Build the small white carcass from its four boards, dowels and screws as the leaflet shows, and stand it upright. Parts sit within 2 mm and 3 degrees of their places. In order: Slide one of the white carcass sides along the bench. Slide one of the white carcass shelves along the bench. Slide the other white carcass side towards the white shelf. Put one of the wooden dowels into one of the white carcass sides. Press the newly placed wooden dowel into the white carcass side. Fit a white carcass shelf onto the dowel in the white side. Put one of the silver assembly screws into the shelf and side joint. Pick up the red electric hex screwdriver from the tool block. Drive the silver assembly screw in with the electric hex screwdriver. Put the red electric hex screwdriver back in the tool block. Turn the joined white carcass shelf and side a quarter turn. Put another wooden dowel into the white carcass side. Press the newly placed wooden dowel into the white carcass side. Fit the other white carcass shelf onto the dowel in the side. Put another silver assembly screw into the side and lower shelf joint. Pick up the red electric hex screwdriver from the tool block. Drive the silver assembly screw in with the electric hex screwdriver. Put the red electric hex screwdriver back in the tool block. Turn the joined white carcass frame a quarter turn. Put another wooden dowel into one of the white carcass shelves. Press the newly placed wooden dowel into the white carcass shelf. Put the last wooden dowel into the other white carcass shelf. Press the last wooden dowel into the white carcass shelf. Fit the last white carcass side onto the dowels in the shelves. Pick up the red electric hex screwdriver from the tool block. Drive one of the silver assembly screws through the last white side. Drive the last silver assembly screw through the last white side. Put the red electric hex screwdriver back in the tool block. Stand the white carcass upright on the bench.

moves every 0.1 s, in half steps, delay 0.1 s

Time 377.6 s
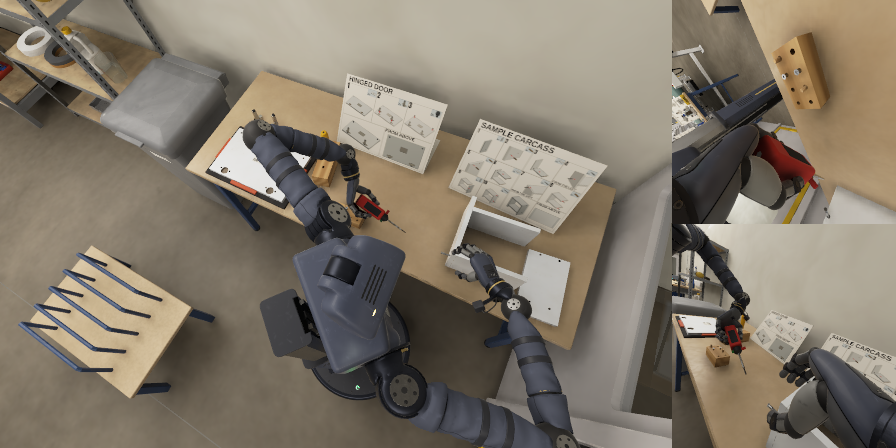C566 R562768330455581538499457590049t515514624i521579625m504579625r488580622l472582609e585722214 L497783386578538451562442554034t524477624i520426626m504429625r488435622l472433609e417696410

R539516519487532501500 L527540451484492470500
R543516520482528500500 L527540451486490470500
R549516519477524501500 L529538453488492471500t498456479m502518494
R552518514471516504500 L531530460491494477500
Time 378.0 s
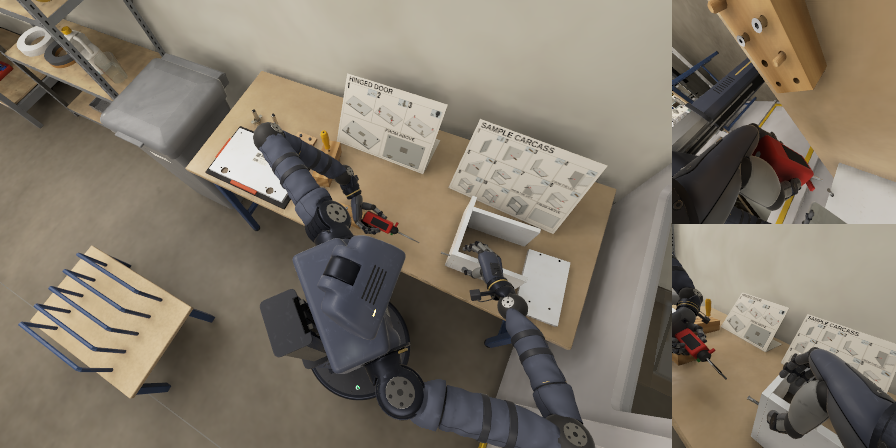C566 R571772334464584540521466592049t515514624i521579625m504579625r488580622l472582609e587709221 L504790375588513454543438565034t519476624i518426626m503428625r488435622l472433609e421706415

R549520509468510505500 L534522465495496485500
R540518503472506506500 L533512472
R531514499476502505500 L526502483
R517508498485500503500e497478532 L514498491500500500500t500456480
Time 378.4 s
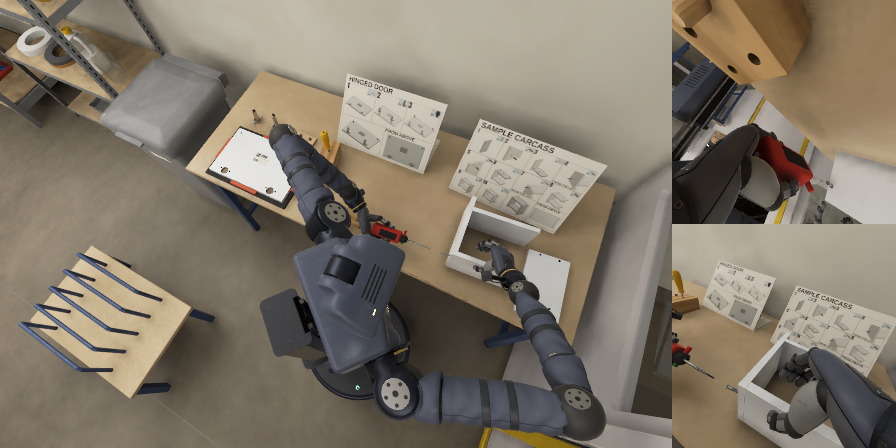C566 R582777336463590524531488594049t515514624i521579625m504579625r488580622l472582609e587696234 L512795368590499457533436569035t516476624i519426626m505427626r488435622l472433609e430715420

Re499490516
hold
hold
hold
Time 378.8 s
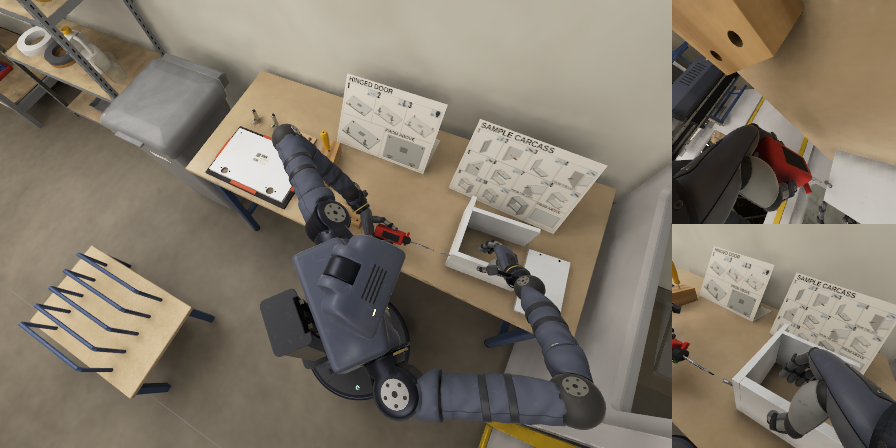C566 R584778336462591518531494595049t515514624i521579625m504579625r488580622l472582609e587693238 L514795367590499457533436569035t512476624i519427626m505426626r488435622l472433609e431716421

R491516502
R484532507
R482538508 Lt506456480m500520493
R484536507
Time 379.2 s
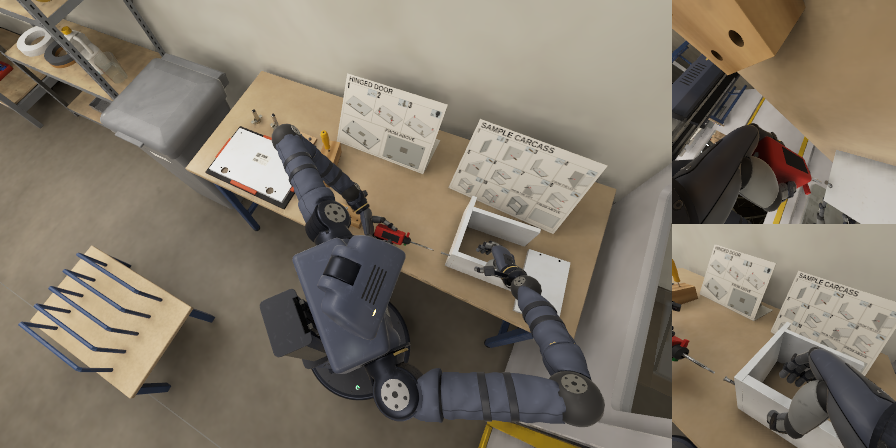C566 R582781336462591518531494595049t515514624i521579625m504579625r488580622l472582609e588695240 L514795367590499457533436569035t511477624i519427626m505426626r488435622l472433609e431716421

R487532505
R489528504
R491524504
R491520504 Lt507456480m500521492
